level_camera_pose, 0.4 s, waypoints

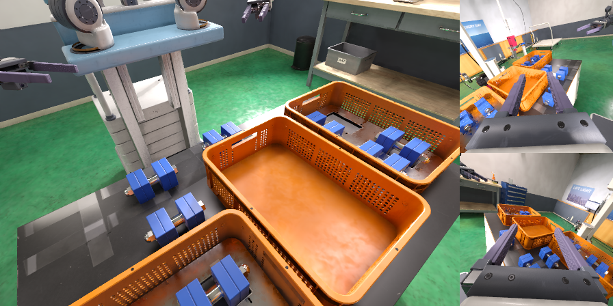R -392 195 481, 100 7 -5, -3 -18 -98, 80. L 70 177 837, -28 16 -95, -95 12 30, 46. Camera 551, -2 69 73, 100 3 0
R402549370600507495497482402080 L517544459472516405405512530046

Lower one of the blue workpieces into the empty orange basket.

L506560424469558425415518549046
